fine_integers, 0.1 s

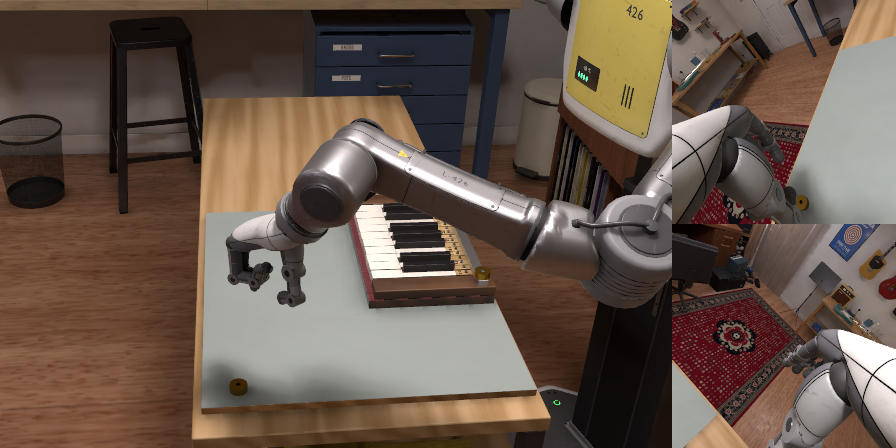R 595 -318 593, 0 0 -100, 100 0 0, 104, tips 9 -10 133, 25 112 135, 7 113 135, -11 113 131. L 757 174 154, 0 0 -100, -55 84 0, 19, tips 16 -26 122, 17 -75 123, 7 -47 80, -11 -43 71. Camera 1038 1061 810, -33 -79 -51, -93 37 3
59525,-31779,59256,-22189,-22201,11,10370,877,-988,13310,2490,11224,13492,654,11268,13534,-1139,11308,13135,75741,17359,15370,8987,-30094,-51,1859,1577,-2641,12155,1743,-7510,12325,690,-4731,8008,-1080,-4315,7138

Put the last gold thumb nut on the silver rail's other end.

59512,-31754,59261,-22198,-22209,6,10370,878,-985,13311,2491,11221,13493,655,11266,13535,-1140,11305,13136,76567,17557,14360,8975,-30107,-48,1848,1606,-2717,12149,1748,-7437,12318,691,-4730,7942,-1040,-4297,7133
